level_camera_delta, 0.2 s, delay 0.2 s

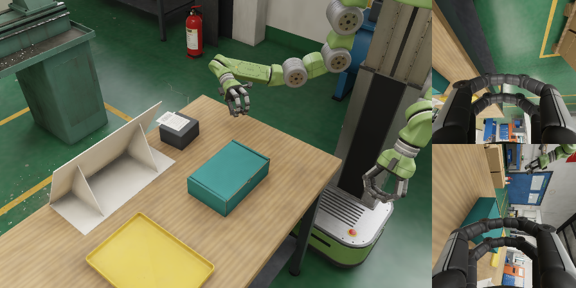R 104 859 1118, 34 24 -91, 11 -97 -21, 0, tips 18 -6 130, 18 5 131, -18 5 131, -18 -5 130. L 456 829 688, -32 91 -28, 66 0 -75, 0, tips 18 6 130, 18 -4 130, -18 -5 131, -18 5 130. Base. Camera 1018, 0 67 74, 100 0 0

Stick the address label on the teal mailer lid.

R501499499t500514489i500477482m500477482r500522483 L501501498500500500500t500487490i500522484m500523482r500477482 B495472510
